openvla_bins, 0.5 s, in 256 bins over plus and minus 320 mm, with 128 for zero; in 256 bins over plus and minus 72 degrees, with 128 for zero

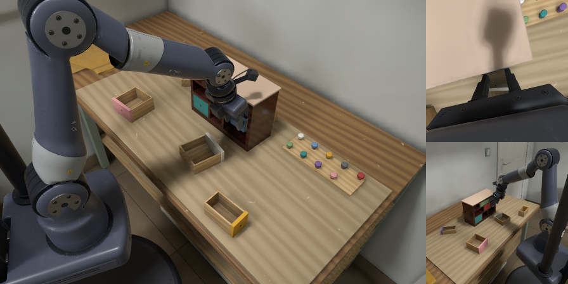R 59 -58 918, 24 49 83, 67 54 -51, 36. Base. Camera 747, 1 -69 -72

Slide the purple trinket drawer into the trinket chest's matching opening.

132 126 130 128 128 128 84 128 128 128
